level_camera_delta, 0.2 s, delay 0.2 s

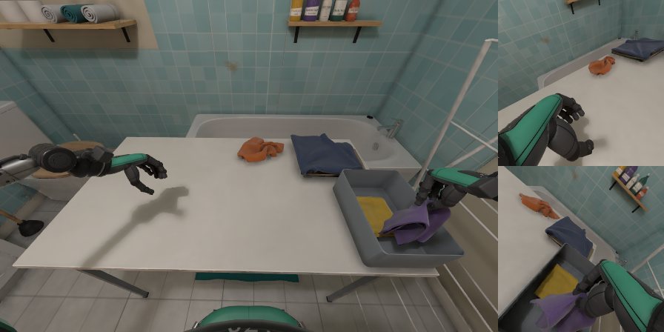R 437 370 245, 1 100 1, 0 -1 100, 1, tips 7 33 124, 21 46 124, 5 52 127, -13 47 122, -27 49 109. L -281 403 335, 35 94 -8, -21 0 -98, 47, tips 15 -16 124, 21 -78 125, 4 -78 125, -12 -78 122, -28 -80 109. Base. Head 0 41. Camera 572, 0 70 71, 100 0 0

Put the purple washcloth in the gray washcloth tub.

R500510497500500500499t515547475i496478488m501482490r501494497l500500500 L500500500500500500501t500500500i499500500m500500500r500500501l500500500 B500500500
